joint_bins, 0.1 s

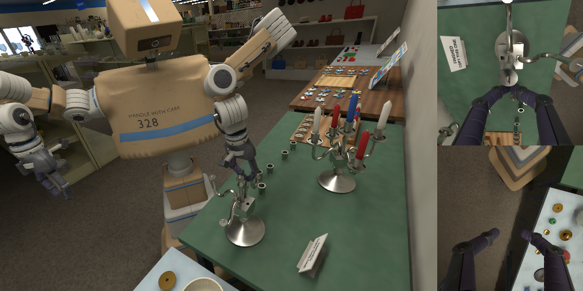R joints 146 51 -123 133 -77 31 115, 288 -326 262, 0 0 -100, 62 78 1, 36, tips 0 -27 146, 0 26 146. L joints 125 14 -121 106 -70 28 -144, 362 199 203, -6 14 -99, -76 -65 -5, 0, tips 0 6 145, 0 -4 147. Torso joints 482. Base. Camera 835 37 637, -84 16 -53, 26 96 -12

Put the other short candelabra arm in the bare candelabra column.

128 128 128 128 128 128 128 73 128 128 128 128 128 128 129 133 129 132 129 126 129 0 128 126 127 128 130 126 128 128 128 128
